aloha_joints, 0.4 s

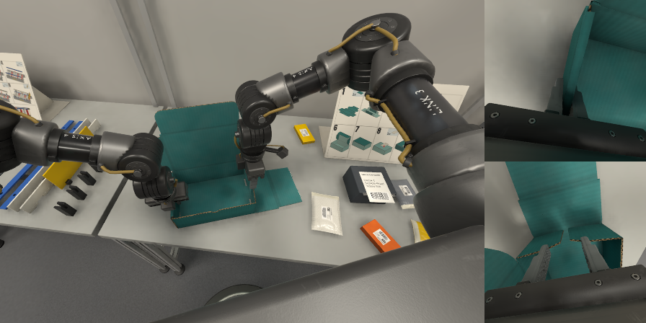R joints 96 17 -116 108 -65 -2 91, 471 -135 93, 1 0 -100, -100 4 -1, 51. L joints 89 14 -119 111 -64 -26 3, 475 120 41, 26 -1 -97, -4 -100 0, 9. Torso joints 812. Head -14 52. Camera 120 -18 651, 60 -15 -79, -24 -97 0
[1.553, 0.246, -2.070, 1.936, -1.114, -0.449, 0.046, 0.08, 1.684, 0.299, -2.022, 1.879, -1.141, -0.030, 1.587, 0.46, 0.812, -0.246, 0.909]

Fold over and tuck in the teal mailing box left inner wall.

[1.500, 0.247, -2.085, 1.884, -1.071, -0.480, -0.009, 0.08, 1.674, 0.293, -2.026, 1.865, -1.137, -0.027, 1.580, 0.47, 0.811, -0.247, 0.909]
